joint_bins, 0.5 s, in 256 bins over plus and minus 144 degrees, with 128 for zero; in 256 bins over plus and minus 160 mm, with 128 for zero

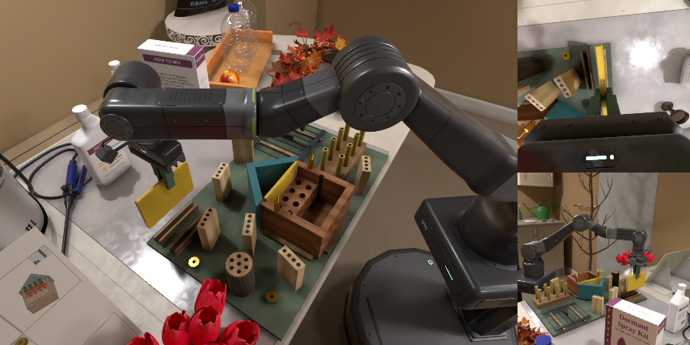R joints 4 66 23 0 91 -55, 789 -114 166, 0 0 -100, 78 -63 0, 9. Torso joints 380. Camera 610 354 671, -3 -69 -73, -100 7 -2

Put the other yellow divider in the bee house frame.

128 125 129 128 130 128 0 128
